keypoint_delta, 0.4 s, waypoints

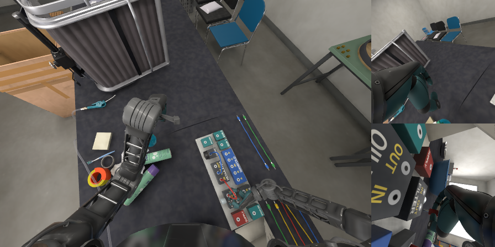R 241 811 -127, -80 53 28, -33 0 -94, 2, tips 17 34 106, 19 58 108, 6 45 62, -10 43 56. L -91 476 235, 0 100 0, 0 0 -100, 11, tips 18 -28 106, 18 -65 107, 6 -43 75, -10 -41 66. Base. Head 0 69. Camera 895, 0 93 36, 100 0 0

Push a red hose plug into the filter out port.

R502510495498499496501499504t501506497i501492495m500500500r500499501 L500500500500500496500500505t500501500i500500500m500500500r500500500 B500500500
